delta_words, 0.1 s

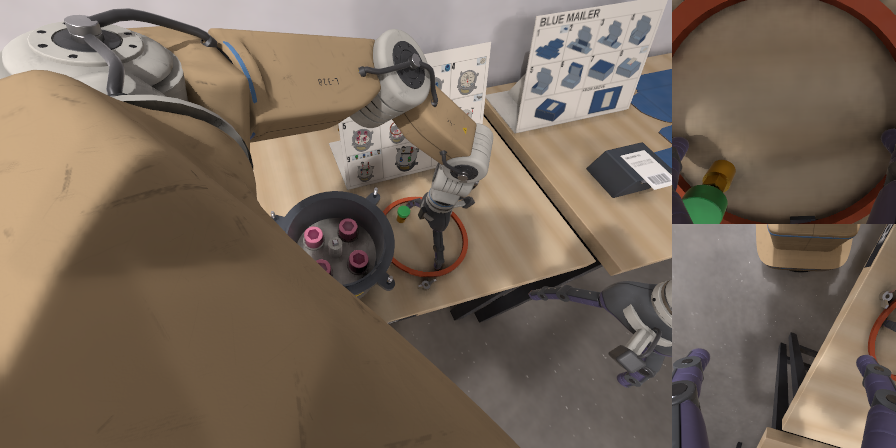R 365 462 74, 0 100 0, -57 0 82, 126, tips 0 -74 146, 0 74 147. L 220 663 350, 0 100 0, 26 0 -97, 126, tips 0 89 136, 0 -89 137. Base. Head 55 60. Camera 669, 0 87 50, 100 0 0

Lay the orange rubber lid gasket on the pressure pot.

R right 0 tipaway 0 L left 1 down 5 tipaway 0t500500500i500500500 B500500500
